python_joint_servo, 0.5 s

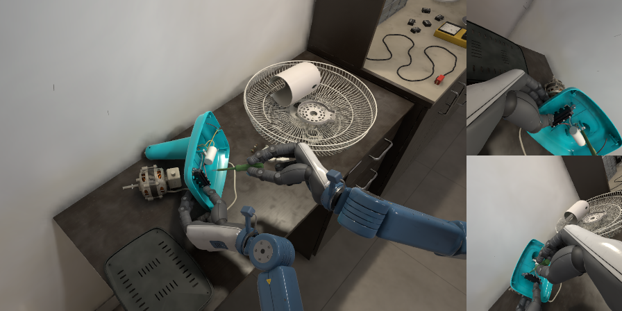R joints 6 17 -40 129 -38 -72 126, 673 -57 944, 79 50 -34, 54 -84 1, 5, tips 21 53 176, 34 75 177, 9 83 178, -14 61 79, -31 60 72. L joints 9 10 -35 104 -38 -55 153, 778 46 816, 84 -51 -19, -44 -84 33, 23, tips 21 -42 177, 33 -87 178, 9 -85 178, -14 -57 94, -30 -55 84. Torso joints 364. Camera 324 402 1636, 45 -48 -75, -72 -69 2
right.servo_j([0.109, 0.294, -0.693, 2.248, -0.666, -1.251, 2.202])
right.gripper.move(0.005)
right.move_thumb(0.021, 0.053, 0.176)
right.move_index(0.034, 0.075, 0.177)
right.move_middle(0.009, 0.083, 0.178)
right.move_ring(-0.014, 0.061, 0.079)
right.move_little(-0.031, 0.060, 0.072)
left.servo_j([0.149, 0.183, -0.613, 1.819, -0.660, -0.965, 2.675])
left.gripper.move(0.023)
left.move_thumb(0.021, -0.042, 0.177)
left.move_index(0.033, -0.087, 0.178)
left.move_middle(0.009, -0.085, 0.178)
left.move_ring(-0.014, -0.057, 0.094)
left.move_little(-0.030, -0.055, 0.084)
torso.move(0.364)

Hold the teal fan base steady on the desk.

right.gripper.move(0.000)
right.move_thumb(0.020, 0.062, 0.173)
right.move_index(0.033, 0.075, 0.177)
right.move_middle(0.008, 0.073, 0.173)
right.move_ring(-0.015, 0.062, 0.079)
right.move_little(-0.031, 0.060, 0.073)
left.servo_j([0.147, 0.183, -0.612, 1.815, -0.667, -0.956, 2.683])
left.gripper.move(0.005)
left.move_thumb(0.021, -0.050, 0.175)
left.move_index(0.033, -0.085, 0.177)
left.move_middle(0.009, -0.081, 0.177)
left.move_ring(-0.014, -0.057, 0.090)
left.move_little(-0.030, -0.056, 0.081)
